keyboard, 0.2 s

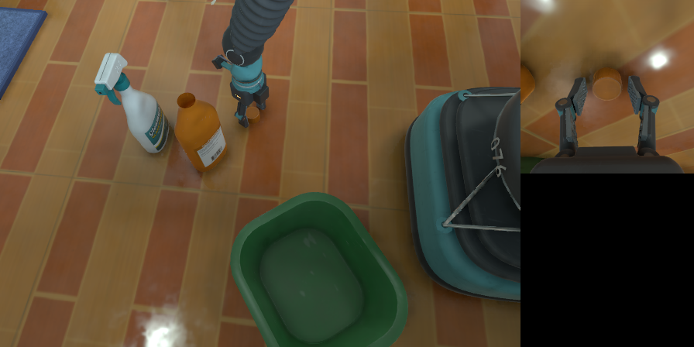R -51 689 449, 1 100 0, 64 0 77, 56. Camera 711, -4 92 38, 100 4 0

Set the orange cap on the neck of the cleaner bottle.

> f1
